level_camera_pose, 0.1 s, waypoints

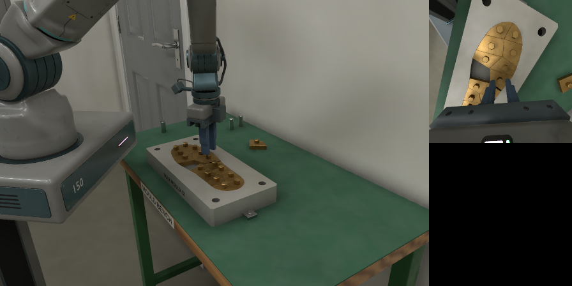R -30 377 834, 0 100 0, 49 0 87, 21. Base. Camera 1231, -2 40 92, 100 4 0
R493594459500600500549500587021 B500500500

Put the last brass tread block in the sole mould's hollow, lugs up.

R494592460500600500549500587030
